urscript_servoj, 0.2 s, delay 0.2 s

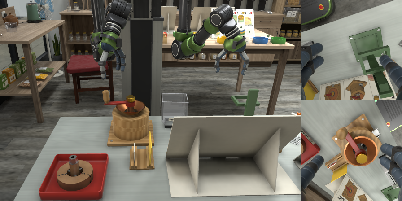R joints -23 5 132 -33 -107 -144, 447 -126 1025, 0 0 -100, -85 52 0, 92, tips 0 -55 146, 12 54 147, -12 54 147. L joints 21 -7 139 -27 -101 -147, 364 381 1000, 0 -1 -100, 40 92 -1, 92, tips 0 55 146, 12 -54 147, -12 -54 147. Torso joints 656. Base. Camera 1419 -36 1356, -90 6 -43, 6 100 1
servoj([-0.4035, 0.0815, 2.2972, -0.5782, -1.8719, -2.5096]) # right
rq_move(69) # right
set_thumb([0.000, -0.055, 0.146]) # right
set_index([0.012, 0.054, 0.147]) # right
set_middle([-0.012, 0.054, 0.147]) # right
servoj([0.3646, -0.1182, 2.4275, -0.4796, -1.7600, -2.5715]) # left
rq_move(70) # left
set_thumb([0.000, 0.055, 0.146]) # left
set_index([0.012, -0.054, 0.147]) # left
set_middle([-0.012, -0.054, 0.147]) # left
set_torso([0.656])
set_base([0.000, 0.000, 0.0000])

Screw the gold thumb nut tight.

servoj([-0.1843, 0.0258, 2.3827, -0.4742, -1.8309, -2.6469]) # right
rq_move(29) # right
set_thumb([0.000, -0.068, 0.146]) # right
set_index([0.012, 0.066, 0.147]) # right
set_middle([-0.012, 0.066, 0.147]) # right
servoj([0.3640, -0.1181, 2.4274, -0.4805, -1.7599, -2.5713]) # left
rq_move(69) # left
set_thumb([0.000, 0.054, 0.146]) # left
set_base([0.000, 0.000, -0.0002])
